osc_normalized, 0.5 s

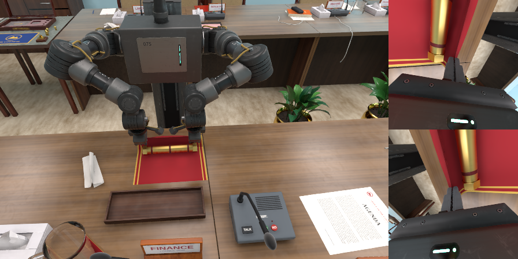R 416 -88 831, -44 -1 -90, 90 2 -44, 2. L 411 126 830, -45 -1 -90, -89 -2 45, 2. Base. Camera 1151 100 1557, -73 3 -68, 4 100 0

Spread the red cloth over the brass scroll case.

[0.047, 0.004, -0.001, 0.004, 0.077, -0.001, 1.00, 0.039, 0.000, 0.005, -0.003, 0.074, 0.001, 1.00, 0.000, 0.000, 0.000]
